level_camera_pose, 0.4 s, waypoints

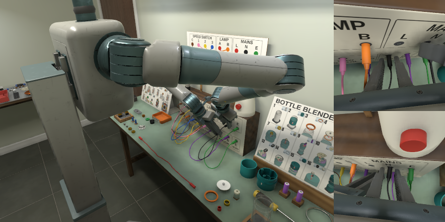R 277 603 982, 28 84 47, 56 26 -79, 27. L 240 684 1030, 56 82 8, 55 -31 -78, 27. Camera 1592, -3 45 89, 100 7 0
R569651496528584547556526421027 L560671508556582508555469422027

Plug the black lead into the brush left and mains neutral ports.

R569650495528584547556526421027 L559670507556582508555469422027
